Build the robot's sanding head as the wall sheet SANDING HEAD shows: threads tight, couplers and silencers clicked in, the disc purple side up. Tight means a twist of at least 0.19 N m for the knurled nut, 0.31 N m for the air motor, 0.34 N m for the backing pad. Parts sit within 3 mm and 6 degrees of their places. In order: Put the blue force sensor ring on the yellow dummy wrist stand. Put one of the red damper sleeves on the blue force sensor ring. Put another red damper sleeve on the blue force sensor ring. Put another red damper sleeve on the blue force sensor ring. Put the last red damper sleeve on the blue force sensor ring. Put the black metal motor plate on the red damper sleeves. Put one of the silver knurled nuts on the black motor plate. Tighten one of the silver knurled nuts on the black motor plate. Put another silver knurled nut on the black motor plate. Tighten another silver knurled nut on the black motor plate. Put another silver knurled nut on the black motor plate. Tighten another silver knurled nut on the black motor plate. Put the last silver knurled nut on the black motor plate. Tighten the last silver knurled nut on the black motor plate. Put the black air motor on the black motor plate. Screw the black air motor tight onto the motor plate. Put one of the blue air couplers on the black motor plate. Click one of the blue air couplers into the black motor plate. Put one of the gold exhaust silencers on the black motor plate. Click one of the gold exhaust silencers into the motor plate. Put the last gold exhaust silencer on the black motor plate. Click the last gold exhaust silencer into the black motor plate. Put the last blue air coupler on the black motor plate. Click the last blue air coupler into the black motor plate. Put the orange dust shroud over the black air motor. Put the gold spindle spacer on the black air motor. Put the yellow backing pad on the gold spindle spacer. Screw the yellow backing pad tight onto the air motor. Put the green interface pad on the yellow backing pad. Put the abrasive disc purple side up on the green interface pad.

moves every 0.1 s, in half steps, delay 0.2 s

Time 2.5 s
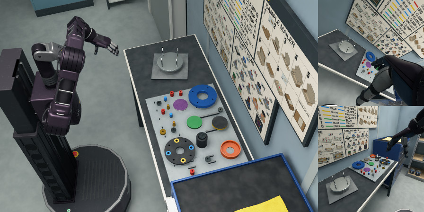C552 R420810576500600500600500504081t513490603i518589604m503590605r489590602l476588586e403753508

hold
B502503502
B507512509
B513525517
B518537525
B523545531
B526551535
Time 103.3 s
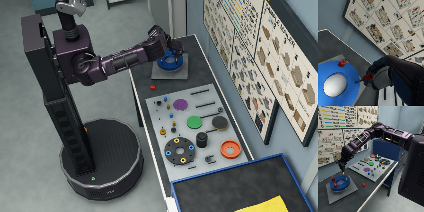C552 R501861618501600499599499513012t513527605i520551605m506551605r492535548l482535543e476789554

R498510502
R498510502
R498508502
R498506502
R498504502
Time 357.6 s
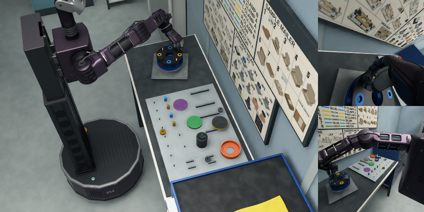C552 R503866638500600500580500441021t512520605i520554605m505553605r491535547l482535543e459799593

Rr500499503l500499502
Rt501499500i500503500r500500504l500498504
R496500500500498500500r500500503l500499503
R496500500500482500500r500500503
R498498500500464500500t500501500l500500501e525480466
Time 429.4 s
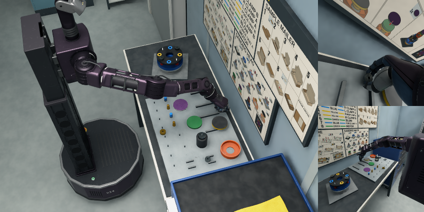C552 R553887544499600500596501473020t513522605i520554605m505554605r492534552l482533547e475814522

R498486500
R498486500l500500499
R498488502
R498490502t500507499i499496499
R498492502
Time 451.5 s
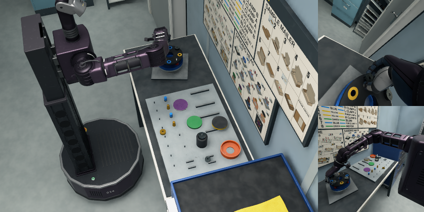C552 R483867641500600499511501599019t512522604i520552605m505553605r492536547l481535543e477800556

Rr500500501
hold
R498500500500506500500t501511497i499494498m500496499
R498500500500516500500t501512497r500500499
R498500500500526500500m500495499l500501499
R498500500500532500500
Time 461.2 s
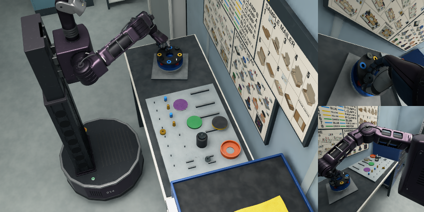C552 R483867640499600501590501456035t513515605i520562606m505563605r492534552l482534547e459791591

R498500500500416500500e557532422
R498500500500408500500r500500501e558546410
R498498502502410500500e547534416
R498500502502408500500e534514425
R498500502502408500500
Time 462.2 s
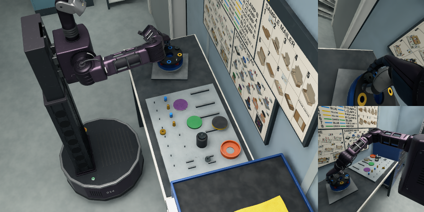C552 R483867641500600499552501585034t513516605i520562606m505563605r492534556l482533550e476797558

R500496502504452500500
R500498500502472500500
hold
hold
hold
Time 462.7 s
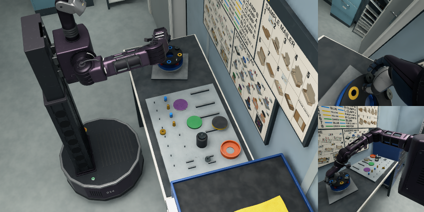C552 R483867641500600500510500599034t513516605i520562606m505563605r492534556l482533550e477798556

Rt500506500i499493500m500496501
hold
Rt500505500i500493500m500495500
Rt500505500i500493500m500494500
Rt500500499i500493500m500494500
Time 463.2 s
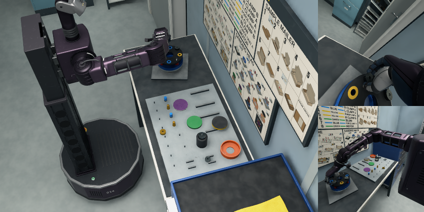C552 R483867641500600500510500599024t513521605i520556606m505559606r492534556l482533550e477798556

Ri500498499m500495500
R498500502500504500500m500494500
R498500500498518500500t500507499i499494498m500498499
R498500498498534500500t501514498i499490498m500496498r500500498l500500498
R496500498498554500500t501515497i498490498m500495497e498496506
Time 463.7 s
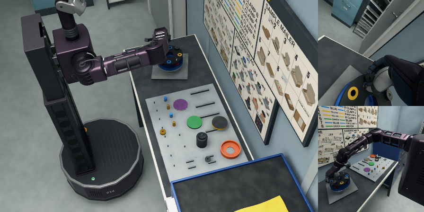C552 R483867641500600500515500599020t512521604i520553606m505553606r492534556l482533550e477796557

R498500500500570500500t502513497m500494497r500500497e500514506
R500500500502578500500t504513497i498489497m500493497l501500498
R500498500502580500500t504515496i498488496m500492496r500500498
R498500500500580500500t504517495m500492496r500500498l501500498
R498500500500580500500t503518494i497487495m499491496r500500498l500500498
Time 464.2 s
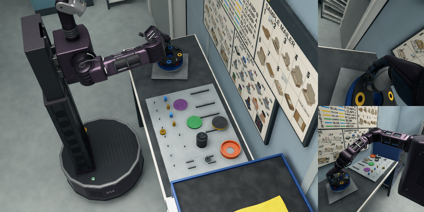C552 R483867641499600500567501574018t512523604i521552606m505554605r492534552l483533547e476797561

R498500498500578498500m499492497r500500498l500500498
R498498498498578498500r500500498e482522553
R498500498498578500500t504515496i497489497m500494498r500501498l500501499e475506560
R498500498500578500500t503512497i497490497m500495498l500501499e462468571
R498498498500580500500e447446582
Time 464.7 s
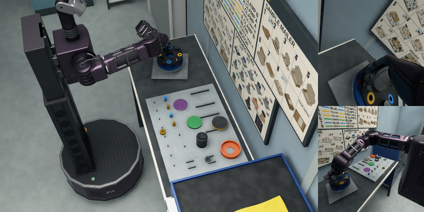C552 R483867641499600500599501515017t512523604i521552606m505553605r492534549l483533544e472801573

R498498498498576500500r500501499l500501499e441452577
R498498498498562500500e449470562
R498498498500544500500t502514496e462484543
R498500498500524500500r499501499e480494522
Rl500501500
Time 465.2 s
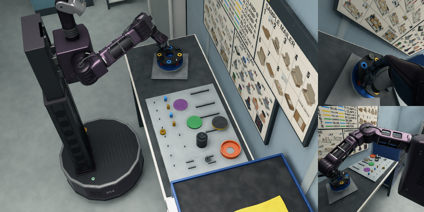C552 R483867640500600501591501458018t513522604i521552606m505553605r492535548l482535543e460791590

Rt502515496i497489496
Rt502517495i497488495m500494497
Rt502518495
R498498498t501509498i499494498m500497499
Rt500499500i500500501m500501500
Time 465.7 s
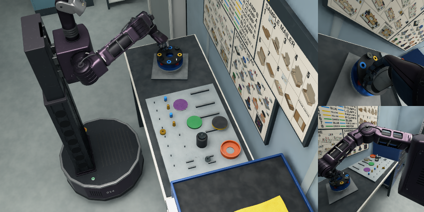C552 R483867640499600500589501454018t514522605i521553606m505553605r491536547l482535543e459791591

Rt500498500i500502500m500503500
Rt500496500i500504500m500505500
Rt499492500i500513499m500509501r500500501l500499502
Ri499511499r501497503l500499503
Rt499498500i499505499r500498505l501498504
Rt500502500r500499503l500500503
R498500500500488500500i500498500m501500500r500500502l500500501
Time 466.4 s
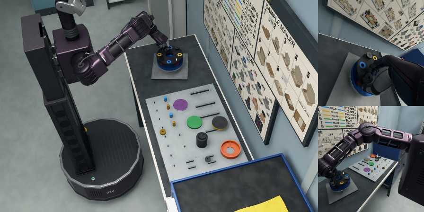C552 R483867640499600500589501454037t513514605i520565606m505562606r492534549l482534545e459791591

R498500500500472500500r500500502l500500501e520502476
R498500500500448500500l500500501e540512453
R498500502500426500500r500500502e554524432
R498500502502412500500r500500502l500500501e557536418
R498500502502410500500l501499502e553546412
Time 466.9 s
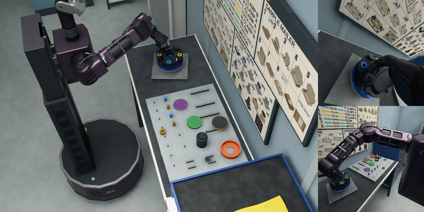C552 R483867640499600500598501479034t513516605i520563605m506562606r492534553l482534548e465793583

R498498500502410500500e543530417
R498498502500408500500e530508428
R498500502500408500500e521496438
R498502500500410500500e517494443
R498500500502410500500e512490457
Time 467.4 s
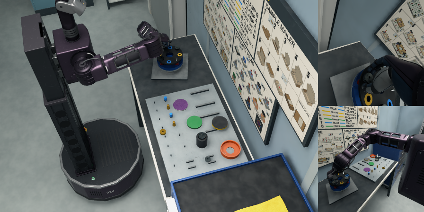C552 R483867641500600499583501556034t513516605i520563605m506562606r492533555l482533550e475798564

R496502500500412502500e504486472
R498498502502422502500
R500496502502438500500
R500496502502458500500
R498500502500478500500
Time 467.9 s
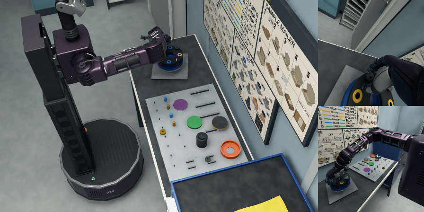C552 R483867641500600499524501597034t513516605i520563605m506562606r492534555l482533550e476796557

hold
hold
hold
Rt500505500i500495500m500494500
hold
Rt500505500i500494500m500494500
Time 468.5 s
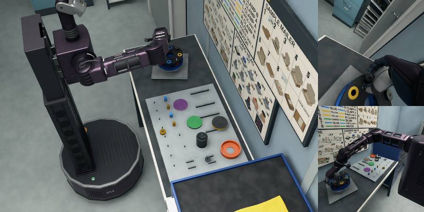C552 R483867641500600500510500599033t513516605i520562605m506562606r492534555l482533550e477798556

Rt500505500i500494500m500494500
Rt500505500i500494500m500494500
Rt499500500i500494500m500499500
R498500500500508500500t500502500i500497500m500497499
R500500500500522500500t500509498i499497499m499494498
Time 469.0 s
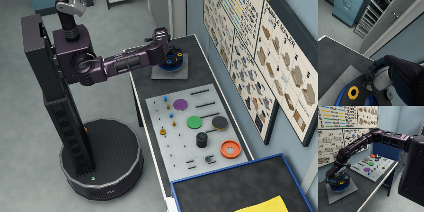C552 R483867641500600500510500599020t513521605i520553606m506555607r492534555l482533550e477798556

R498500498498540500500t501516495i499494497m499491496r500500498l500500498e495478510
R498500498498560500500t502516495i499493497m499491496e499498508
R500500500500572500500m500491496r500500497
R500498500502580498500t502515496i498491498m500489496l501500498
R500498500502580498500t502517495i498491497m500489496r500500498
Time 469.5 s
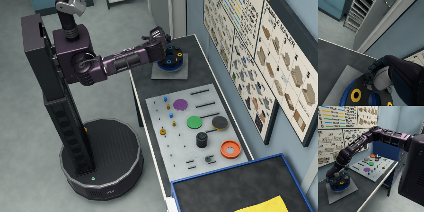C552 R483867641499600499535502594018t512524604i521553605m505555606r492533554l482533548e476795558

R498498500500580500500t502518495i498490497r500500498l500500498
R500498500500580500500t502518494r500500498l500500498
R500498500500580500500r500500498
R498498498500580498500e479520554
R498498498498578500500t501519494r500501498l500501498e471494562
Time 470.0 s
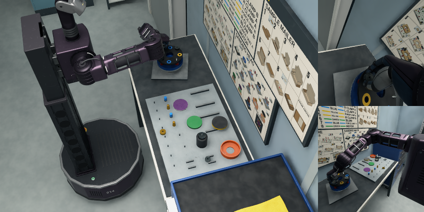C552 R483867641499600500590501543017t513523605i521552605m505553606r492533550l482533545e473799569

R498498498498578500500e458460573
R498498498500578500500e445444582
R498498498500572498500e444456572
R498498496500556498500r500501499l500501499e453474556
R498498498500538500500e469488536
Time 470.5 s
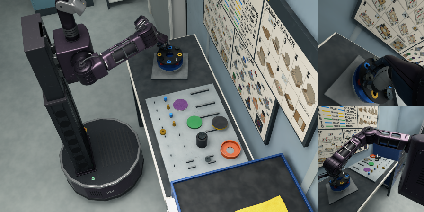C552 R483867640499600501597501476017t513523605i521552605m505553606r492534548l482534543e463792586

R498498498500518500500e485496517
hold
Rr499501500
hold
Rt501515495i498492497m500493497
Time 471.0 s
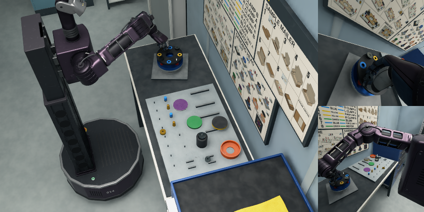C552 R483867640500600501589500454017t513523605i521552605m505553606r491536547l482535543e459791591

Rt500506499i499497499m500497499r501500500
Rt500499500i500501500m500501500r501499500
R498498498t500497500i500503500m500503500
Rt500496500i500505500m500505500
Rt500492500i500510500m500509500r500499502l500499501
Rt500495500i499508500r500499505l500498504
Rt499498500i499504500m500504500r499500504l500499503
Rt499501500r499500503l501499505
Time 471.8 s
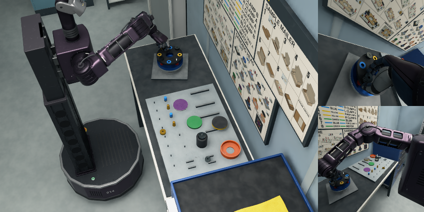C552 R483867640500600501589500454033t513516605i521561606m506561606r492534548l482534543e459791591

Rm500500499
R498500500500498500500r500500502l500500503
R498500500500484500500e511500489
R500500500500466500500r500500502l500500501e524504472
R498500500500440500500r500500502e542514449
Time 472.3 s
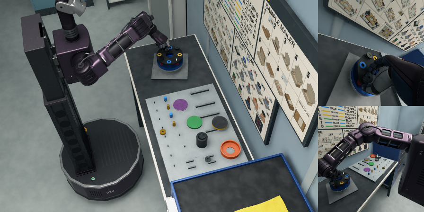C552 R483867640500600501591500458035t512516605i520563606m506563605r492534553l482533549e460791590

R498500502500420500500e556528426
R498498502500412500500e559540413
R498500502500410500500e551542412
R498500500500408500500e539524419
R498500500502408500500e528504428
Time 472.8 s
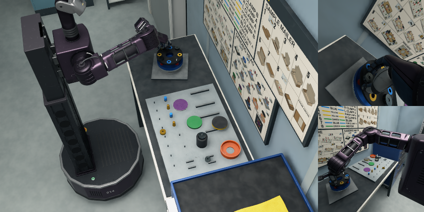C552 R483867641500600500597501523035t512516605i520563606m506563605r492534555l482533550e472798573

R498500502502408500500
R498500502500408500500
R496500502500410502500
R498500500500414502500
R500496502502428500500
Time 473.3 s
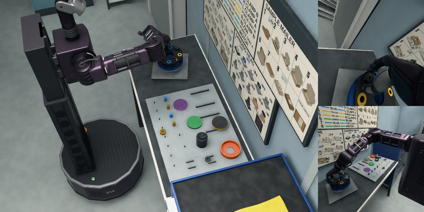C552 R483867641500600499551501586035t512516605i520563606m506563605r492534555l482533550e476797559

R500496502502444500500
R498498502502464500500
hold
hold
hold
